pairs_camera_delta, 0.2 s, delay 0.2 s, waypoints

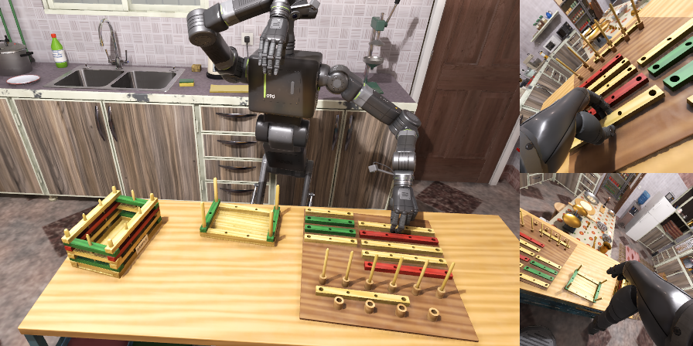R 58 -336 1092, -2 84 54, -26 52 -82, 96, tips 15 -12 123, 21 106 124, 4 106 125, -13 107 122, -28 104 102. L 455 180 1184, -3 89 46, 13 -45 88, 18, tips 15 -31 124, 23 -64 125, 6 -64 125, -9 -40 61, -21 -39 55. Base. Camera 806, 2 -84 -54

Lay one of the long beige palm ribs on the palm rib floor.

R: position x=-1 y=+0 z=+0 rotation rx=+0.0 ry=-0.1 rz=+0.2 thumb thumb_x=+0 thumb_y=+0 thumb_z=+0 | L: position x=-15 y=-44 z=-30 rotation rx=-0.1 ry=+0.7 rz=+0.2 grip=-15 thumb thumb_x=+1 thumb_y=-12 thumb_z=-4 index index_x=-1 index_y=+6 index_z=-2 middle middle_x=+0 middle_y=+5 middle_z=-2 ring ring_x=+0 ring_y=-1 ring_z=-4 little little_x=+0 little_y=-1 little_z=-4 | base forward=+0 left=+0 turn_left=+0.0
